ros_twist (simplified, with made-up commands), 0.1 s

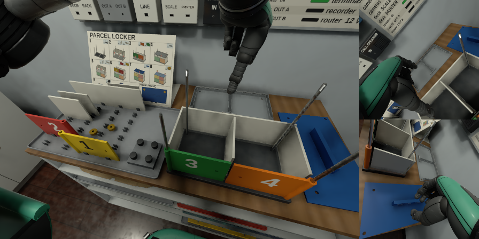R 449 -400 193, 0 0 -100, 50 87 0, 25, tips 15 27 124, 21 67 126, 4 67 125, -12 67 122, -27 70 109. L 437 -22 318, 2 -1 -100, -96 29 -2, 71, tips 15 12 123, 15 -105 124, 6 -43 74, -10 -40 67, -21 -39 61. Base. Head 15 40. Camera 142 22 481, 64 20 -74, 26 -96 -4

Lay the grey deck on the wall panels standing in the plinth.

right_twist: {linear: {x: 0.000, y: 0.000, z: 0.000}, angular: {x: 0.00, y: 0.00, z: 0.00}}
right_gripper: {position: 0.035}
right_thumb: {thumb_x: 0.000, thumb_y: -0.096, thumb_z: 0.010}
right_index: {index_x: -0.010, index_y: 0.111, index_z: 0.010}
right_middle: {middle_x: 0.005, middle_y: -0.091, middle_z: -0.095}
right_ring: {ring_x: 0.005, ring_y: -0.085, ring_z: -0.060}
right_little: {little_x: 0.008, little_y: -0.057, little_z: -0.020}
left_twist: {linear: {x: 0.000, y: 0.000, z: 0.000}, angular: {x: 0.00, y: 0.00, z: 0.00}}
left_gripper: {position: 0.072}
left_thumb: {thumb_x: 0.000, thumb_y: 0.000, thumb_z: 0.000}
left_index: {index_x: 0.000, index_y: 0.000, index_z: 0.000}
left_middle: {middle_x: 0.000, middle_y: 0.000, middle_z: 0.000}
left_ring: {ring_x: 0.000, ring_y: 0.000, ring_z: 0.000}
left_little: {little_x: 0.000, little_y: 0.000, little_z: 0.000}
cmd_vel: {linear: {x: 0.000, y: 0.000}, angular: {z: 0.00}}
head: {pan: 0.00, tilt: 0.00}
